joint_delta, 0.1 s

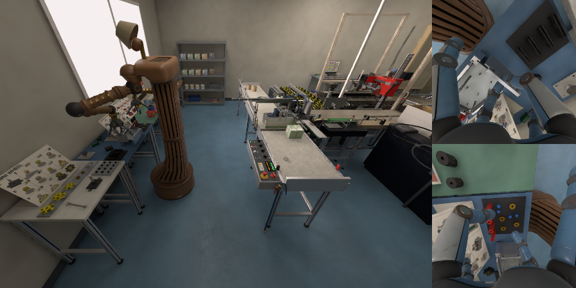R joints 99 55 -110 132 51 -100 -95, 419 -384 198, 0 0 -100, -66 75 0, 60, tips 0 -40 178, 146 0 157, 0 40 179, -146 0 157. L joints 48 83 -127 135 58 -71 6, 410 165 184, 0 1 -100, -2 100 1, 2, tips 0 11 178, 116 0 177, 0 -11 178, -123 0 175. Torso joints 547. Base. Camera -602 1650 1101, -1 -82 -58, -100 1 0

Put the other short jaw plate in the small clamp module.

R502500498500498502499501t500500500i500500500m500500499r500500500 L463480519511500471543498t500473481i499500500m500537470r494500496 T502 B500500500
